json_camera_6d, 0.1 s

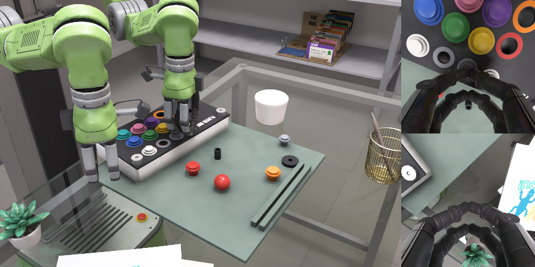R -174 72 694, -1 84 55, 24 53 -81, 0, tips 18 -4 147, 18 6 147, -18 6 146, -18 -5 146. L -39 -14 881, 2 83 55, 33 -52 78, 0, tips 18 5 147, 18 -7 147, -18 -6 147, -18 6 147. Base. Camera 551, -2 -84 -55
{"right": {"position": [-0.174, 0.072, 0.694], "rotation": [0.971, -0.123, 0.204, 0.238, 0.534, -0.811], "gripper": 0.000, "thumb": [0.018, -0.004, 0.147], "index": [0.018, 0.006, 0.147], "middle": [-0.018, 0.006, 0.146], "ring": [-0.018, -0.005, 0.146]}, "left": {"position": [-0.039, -0.014, 0.881], "rotation": [-0.942, -0.169, 0.289, 0.335, -0.524, 0.783], "gripper": 0.000, "thumb": [0.018, 0.005, 0.147], "index": [0.018, -0.007, 0.147], "middle": [-0.018, -0.006, 0.147], "ring": [-0.018, 0.006, 0.147]}, "base": [0.000, 0.000, 0.000]}

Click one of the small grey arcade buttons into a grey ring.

{"right": {"position": [-0.174, 0.072, 0.695], "rotation": [0.971, -0.122, 0.204, 0.238, 0.534, -0.812], "gripper": 0.000, "thumb": [0.018, 0.006, 0.142], "index": [0.018, -0.008, 0.140], "middle": [-0.018, -0.006, 0.140], "ring": [-0.018, 0.009, 0.140]}, "left": {"position": [-0.039, -0.009, 0.885], "rotation": [-0.942, -0.169, 0.289, 0.334, -0.524, 0.783], "gripper": 0.000, "thumb": [0.018, -0.005, 0.142], "index": [0.018, 0.008, 0.140], "middle": [-0.018, 0.008, 0.140], "ring": [-0.018, -0.008, 0.140]}, "base": [0.000, 0.000, 0.000]}
